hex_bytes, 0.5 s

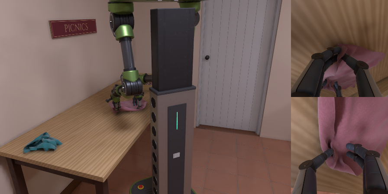R -97 695 1701, -19 94 27, -40 -33 86, 33, tips 0 -25 145, 12 24 146, -12 24 146. L -257 679 1616, -5 96 27, -56 -25 79, 0, tips 0 5 146, 12 -4 147, -12 -6 148. Base. Camera 726, -1 34 94, 100 3 0

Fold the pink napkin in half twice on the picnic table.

8097FF825882807803BC780080380F800800800800800800800800800800800800FFF800800800800800800800800800800800800
